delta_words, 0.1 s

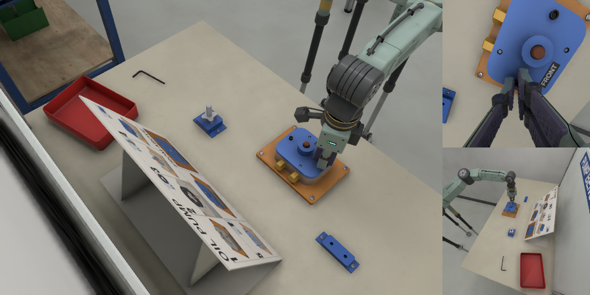R 223 692 446, 0 100 0, 40 0 92, 4. Base. Camera 766, -1 82 57, 100 1 0

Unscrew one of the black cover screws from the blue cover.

R right 1 ccw 17 open 15
